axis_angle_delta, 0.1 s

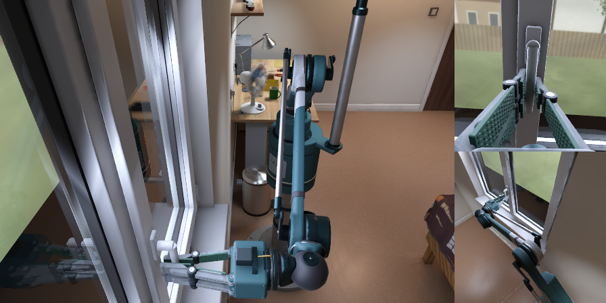R 1083 481 1396, 72 -70 0, -70 -72 4, 16. Camera 1288 915 2032, -54 -62 -57, -75 66 -2

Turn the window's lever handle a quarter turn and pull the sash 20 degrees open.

position: -0.6 -0.8 0.1; rotation: -0.69 0.72 -0.10 5.2; gripper: 0.0
